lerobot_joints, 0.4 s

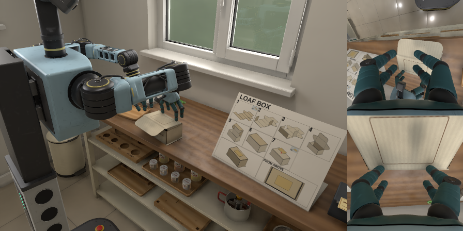R joints 92 7 -110 69 92 -69 -28, 545 -4 95, 14 0 -99, -1 100 0, 83, tips 19 -49 131, 19 50 131, -19 49 131, -19 -48 132. L joints 81 39 -84 122 84 -69 -8, 385 2 182, 7 -41 -91, 2 91 -41, 34, tips 18 25 131, 19 -25 131, -19 -25 131, -19 25 131. Torso joints 702. Base. Camera -220 -857 718, 59 65 -48, 75 -66 2
{"right_j1.pos": 92.2, "right_j2.pos": 7.0, "right_j3.pos": -110.0, "right_j4.pos": 69.2, "right_j5.pos": 91.9, "right_j6.pos": -68.7, "right_j7.pos": -27.7, "right_grip.pos": 74, "right_thumb_x.pos": 19.1, "right_thumb_y.pos": -49.2, "right_thumb_z.pos": 131.0, "right_index_x.pos": 18.6, "right_index_y.pos": 49.6, "right_index_z.pos": 130.7, "right_middle_x.pos": -18.6, "right_middle_y.pos": 48.9, "right_middle_z.pos": 130.7, "right_ring_x.pos": -18.6, "right_ring_y.pos": -48.5, "right_ring_z.pos": 131.5, "left_j1.pos": 81.1, "left_j2.pos": 39.4, "left_j3.pos": -84.5, "left_j4.pos": 121.7, "left_j5.pos": 83.5, "left_j6.pos": -69.0, "left_j7.pos": -8.4, "left_grip.pos": 30, "left_thumb_x.pos": 18.1, "left_thumb_y.pos": 25.1, "left_thumb_z.pos": 131.3, "left_index_x.pos": 18.6, "left_index_y.pos": -25.0, "left_index_z.pos": 131.3, "left_middle_x.pos": -18.6, "left_middle_y.pos": -25.2, "left_middle_z.pos": 131.3, "left_ring_x.pos": -18.6, "left_ring_y.pos": 25.5, "left_ring_z.pos": 131.4, "t1.pos": 702.3, "forward.pos": 0.0, "left.pos": 0.0, "turn_left.pos": 0.0}

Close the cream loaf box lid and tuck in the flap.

{"right_j1.pos": 89.9, "right_j2.pos": 3.5, "right_j3.pos": -109.0, "right_j4.pos": 59.2, "right_j5.pos": 92.8, "right_j6.pos": -69.1, "right_j7.pos": -33.9, "right_grip.pos": 73, "right_thumb_x.pos": 18.1, "right_thumb_y.pos": -48.9, "right_thumb_z.pos": 131.8, "right_index_x.pos": 18.6, "right_index_y.pos": 49.2, "right_index_z.pos": 131.1, "right_middle_x.pos": -18.6, "right_middle_y.pos": 48.7, "right_middle_z.pos": 131.1, "right_ring_x.pos": -18.6, "right_ring_y.pos": -48.8, "right_ring_z.pos": 131.5, "left_j1.pos": 81.1, "left_j2.pos": 39.3, "left_j3.pos": -84.5, "left_j4.pos": 121.5, "left_j5.pos": 83.6, "left_j6.pos": -69.0, "left_j7.pos": -8.6, "left_grip.pos": 30, "left_thumb_x.pos": 18.2, "left_thumb_y.pos": 25.0, "left_thumb_z.pos": 131.4, "left_index_x.pos": 18.6, "left_index_y.pos": -24.9, "left_index_z.pos": 131.3, "left_middle_x.pos": -18.6, "left_middle_y.pos": -24.5, "left_middle_z.pos": 131.3, "left_ring_x.pos": -18.6, "left_ring_y.pos": 26.1, "left_ring_z.pos": 131.5, "t1.pos": 702.0, "forward.pos": 0.1, "left.pos": -0.1, "turn_left.pos": 0.0}
